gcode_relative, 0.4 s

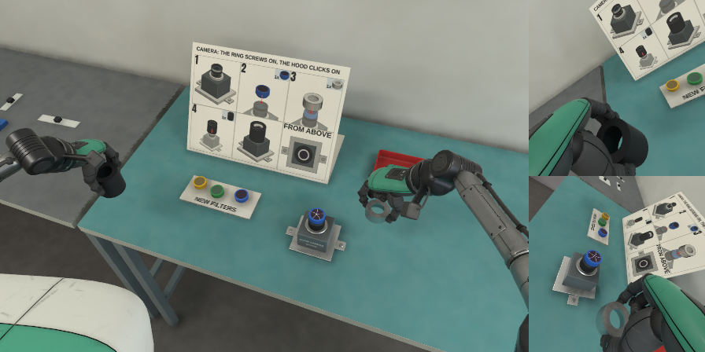R 524 -412 921, -1 0 -100, 67 74 0, 26, tips 15 19 124, 15 76 125, 6 45 63, -10 43 56, -22 42 51. L 595 179 972, 0 0 -100, -99 17 0, 49, tips 16 -13 124, 24 -78 125, 7 -76 125, -10 -43 56, -22 -42 51. Camera 30 -218 1636, 64 5 -77, 1 -100 -6

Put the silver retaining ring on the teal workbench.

T1 G91 G1 X-1.3 Y-11.4 Z-36.0 A-0.2 B-0.1 C-14.5 S11.5
T2 G91 G1 X0.0 Y0.0 Z0.0 A0.0 B0.0 C0.0 S34.4
